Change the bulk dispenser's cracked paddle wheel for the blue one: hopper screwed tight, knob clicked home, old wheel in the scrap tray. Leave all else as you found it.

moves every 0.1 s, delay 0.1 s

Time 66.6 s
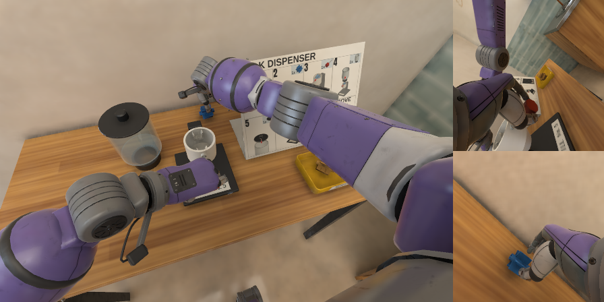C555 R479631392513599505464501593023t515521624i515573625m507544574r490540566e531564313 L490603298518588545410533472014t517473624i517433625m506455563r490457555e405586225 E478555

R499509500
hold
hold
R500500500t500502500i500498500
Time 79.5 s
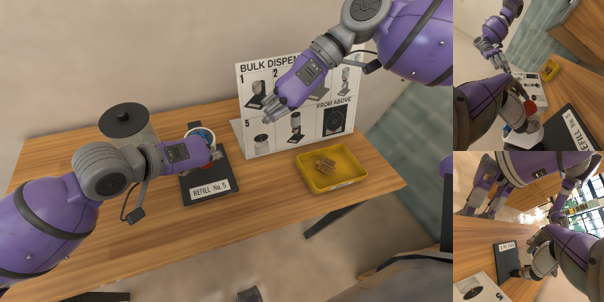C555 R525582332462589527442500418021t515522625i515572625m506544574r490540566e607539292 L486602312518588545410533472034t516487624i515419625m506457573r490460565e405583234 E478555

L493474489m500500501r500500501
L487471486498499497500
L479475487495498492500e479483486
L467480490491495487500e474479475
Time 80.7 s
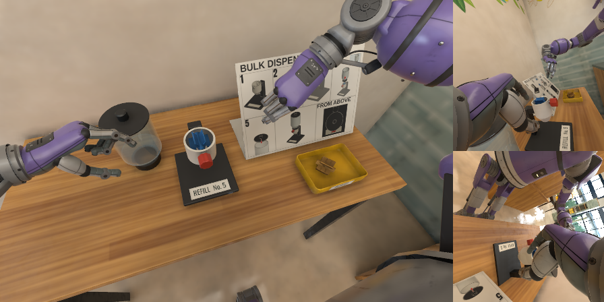C555 R525582333462589527442500418021t515522625i515572625m506544574r490540566e607539292 L443585303566572519457557430034t515487625i515419625m506457574r490460566e389569207 E478555

L462508508485490478500
L464511510486490478500
L466514512486489478500
L469516514487488479500
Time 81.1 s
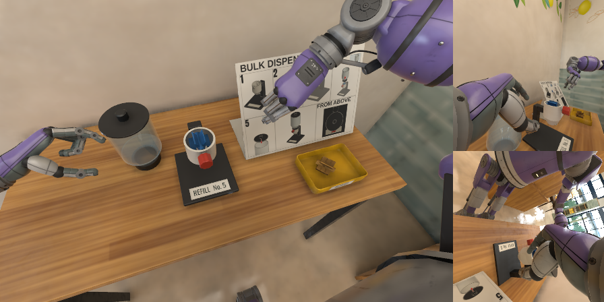C555 R525582333462589527442500418021t515522625i515572625m506544574r490540566e607539292 L427588307585550517488550414034t515487625i515419625m506457574r490460566e391573207 E478555

L470518516487488479500
L471521518487488479500
L474523520487488479500
L476526522486488479500
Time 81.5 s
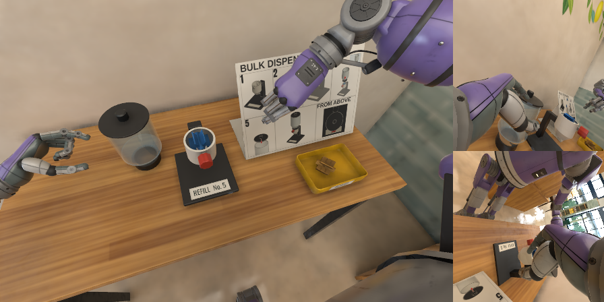C555 R525582333462589527442500418021t515522625i515572625m506544574r490540566e607539292 L415596315593525525517531407034t515487625i515419625m506457574r490460566e395578213 E478555

L478528523486488479500
L479529525487487479500
L482527524488488481500
L489518515492493489500
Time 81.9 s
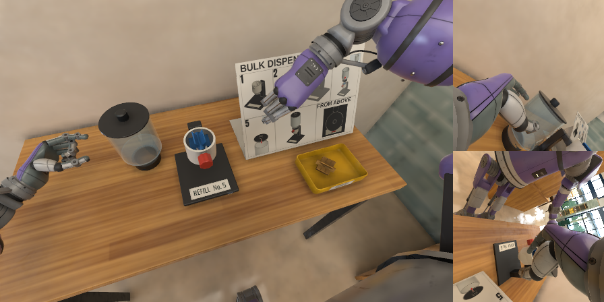C555 R525582333462589527442500418021t515522625i515572625m506544574r490540566e607539292 L406607326592502539539504408034t515487625i515419625m506457574r490460566e401583224 E478555

L497506505497497497500
hold
hold
hold
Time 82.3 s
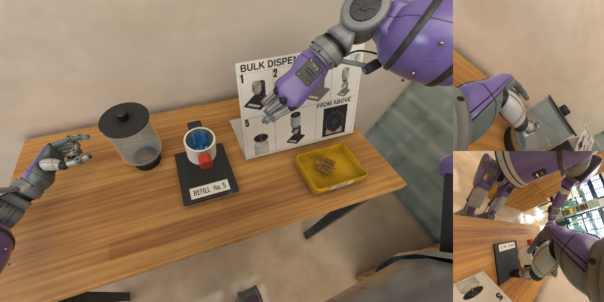C555 R525582333462589527442500418021t515522625i515572625m506544574r490540566e607539292 L405609327591500542542500409034t515487625i515419625m506457574r490460566e402583225 E478555

R500500500
hold
Lt500506500i500492499m500499504r500500501
Lt499522499i501475495m498488524r499498515
Lt499537492i504461488m497454540r497475542
Lt500539485i505462485m498423530r496438546
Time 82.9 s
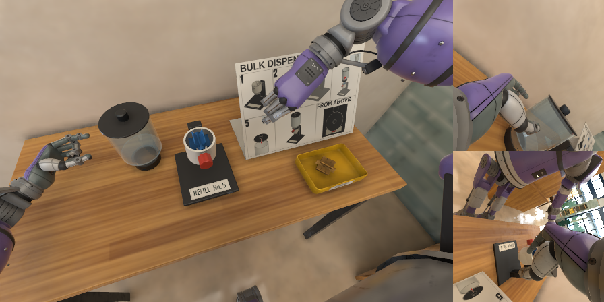C555 R525582332462589527442500418021t515522625i515572625m506544574r490540566e607539292 L405609327591500542542500409057t514499625i516404623m506452590r490460575e402583224 E478555

Lt499529484i505477488m500425508r497413521
Lt500515488i503488492m501454493r500432497
Lt501506493i501495496
Lm500496498r501490494
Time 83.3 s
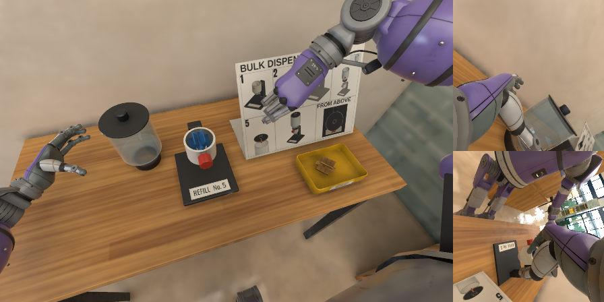C555 R525582332462589527442500418021t515522625i515572625m506544574r490540566e607539292 L405609327591500542542500409096t514535608i521372609m504372609r487374608e402583224 E478555

L502500501
L516502507
L531504512e512511500
L538505514e514513501
